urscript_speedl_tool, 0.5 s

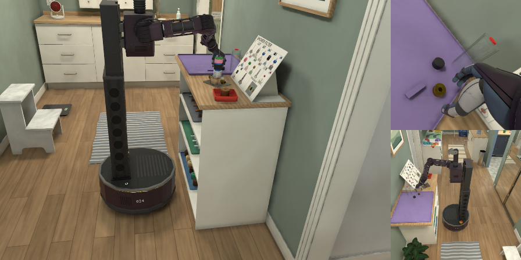R 170 542 1956, 0 100 -1, 90 1 43, 50, tips 13 8 105, 20 70 105, 5 70 105, -9 34 55, -18 33 50. Base. Camera 1463, 2 46 89, 100 -5 0

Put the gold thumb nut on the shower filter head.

speedl(in_tool([0.025, 0.013, 0.031, 0.00, 0.01, -0.01]), a=5)
rq_move(96)
set_thumb([0.000, 0.000, 0.000])
set_index([0.000, 0.000, 0.000])
set_middle([0.000, 0.000, 0.000])
set_ring([0.000, 0.000, 0.000])
set_little([0.000, 0.000, 0.000])
set_base([0.000, 0.000, 0.000])
